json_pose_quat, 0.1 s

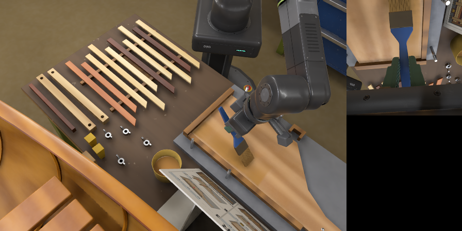R 610 12 135, -20 -26 -94, 80 -60 0, 15. Base. Camera 1040 -97 846, -52 -6 -85, -14 99 2
{"arm": {"position": [0.610, 0.012, 0.135], "rotation": [0.075, 0.881, 0.443, -0.149], "gripper": 0.015}, "base": [0.000, 0.000, 0.000]}

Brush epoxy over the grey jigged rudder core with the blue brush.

{"arm": {"position": [0.587, -0.018, 0.134], "rotation": [0.076, 0.880, 0.443, -0.155], "gripper": 0.000}}
